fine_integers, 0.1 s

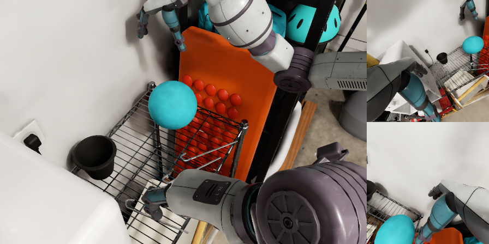R 830 -67 320, 0 0 -100, 100 0 0, 119, tips 21 -14 152, 30 130 154, 6 130 155. L 448 401 388, 0 0 -100, -100 0 0, 119, tips 21 14 152, 30 -130 154, 6 -130 154. Camera 376 579 857, 33 -56 -76, -86 -51 0
82964,-6678,31992,22212,22217,7,11900,2125,-1353,15192,2996,12954,15362,572,13023,15453,44759,40143,38842,-22207,22214,-2,11900,2134,1351,15194,2994,-12957,15361,578,-13008,15449

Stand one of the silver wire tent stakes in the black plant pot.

82964,-6678,31992,22212,22217,7,11900,2125,-1353,15192,2896,12954,15362,572,12823,15453,44759,40143,38842,-22207,22214,-2,11900,2134,1351,15194,2994,-12957,15361,578,-13008,15449
